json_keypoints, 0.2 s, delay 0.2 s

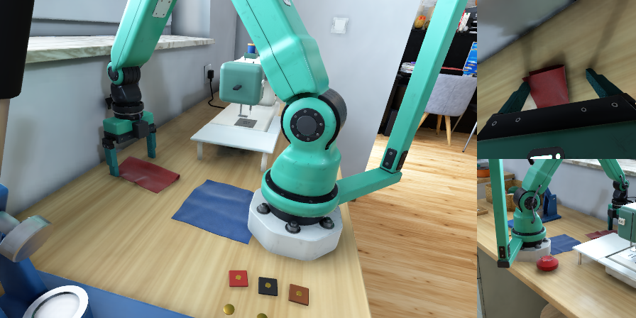R 359 218 774, 0 0 -100, 52 -86 0, 110. Camera -281 318 1098, 75 -49 -44, -51 -86 7
{"arm": {"points": [359.4, 217.9, 893.8, 325.8, 273.4, 773.8, 393.1, 162.5, 773.8]}}

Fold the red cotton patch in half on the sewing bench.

{"arm": {"points": [362.0, 215.7, 892.8, 328.3, 271.0, 772.8, 395.4, 160.1, 772.9]}}
